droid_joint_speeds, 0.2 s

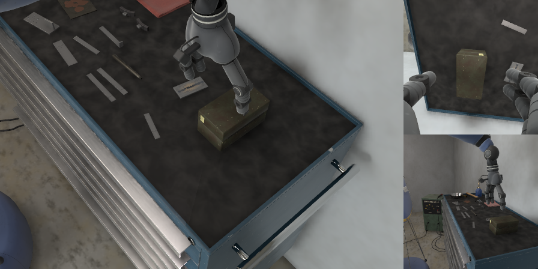R joints -16 134 10 103 -63 30 34, 692 -613 174, 13 -7 -99, 0 100 -7, 120, tips 0 -72 177, 15 70 178, -15 70 178. Torso joints 555. Camera 254 -1016 826, 42 41 -81, 75 -66 5

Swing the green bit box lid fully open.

[-0.35, -0.05, 0.10, -0.12, 0.27, -0.29, 0.09, 0.21, 0.000, 0.000, 0.000, 0.000, 0.000, 0.000, 0.000, 0.000, 0.000, 0.000]
